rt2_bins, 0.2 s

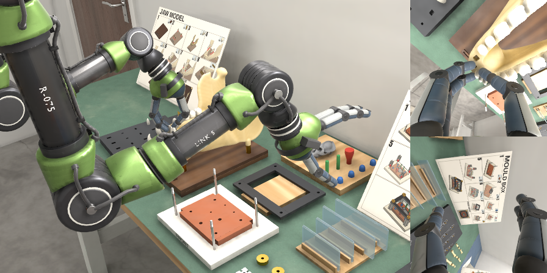R 586 -335 261, 86 -18 -48, 49 -1 87, 126, tips 0 -75 146, 12 74 147, -12 74 147. L 483 169 149, -5 1 -100, 71 -70 -4, 3, tips 0 8 143, 12 -14 146, -12 -11 145. Base. Camera -93 -938 809, 45 74 -49, 82 -57 -10

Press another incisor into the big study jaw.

0 128 128 128 128 128 128 0 128 128 128 128 128 128 128 128 128 128 128 131 128 128 128 250 128 128 128 128 130 128 128 128 128 128 128 128
